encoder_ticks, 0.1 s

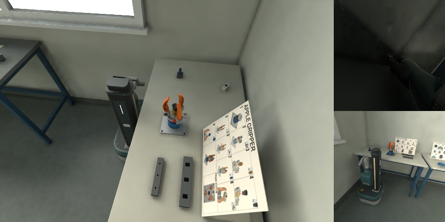R joints -11 44 -2 54 -85 -26 150, 398 -672 -17, 45 -42 -79, 53 -58 61, 0, tips 65 95 80, 23 80 105, 5 85 111, -13 78 106, -32 69 91. Torso joints 15. Base. Camera -793 -380 1653, 60 9 -79, 14 -99 -1
1922,2548,2029,2658,1085,1756,3760,0,65,95,80,23,80,105,5,85,111,-13,78,106,-32,69,91,15,0,0,2048

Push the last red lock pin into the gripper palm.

1903,2544,2042,2680,1103,1751,3734,0,64,95,80,23,80,104,5,84,111,-13,78,106,-32,69,91,15,0,0,2048
